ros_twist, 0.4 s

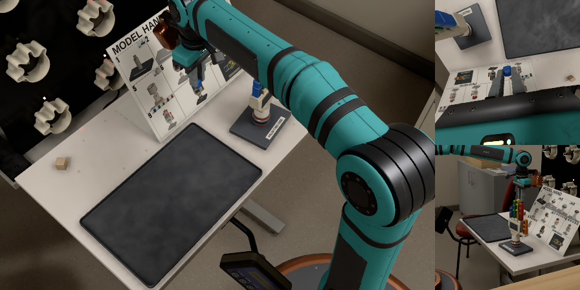R 570 -307 226, 0 0 -100, 20 98 0, 16. Camera 155 405 1089, 26 -52 -81, -90 -44 -1

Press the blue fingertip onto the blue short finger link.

twist: {linear: {x: -0.066, y: -0.033, z: 0.045}, angular: {x: 0.01, y: 0.01, z: -0.71}}
gripper: {position: 0.009}
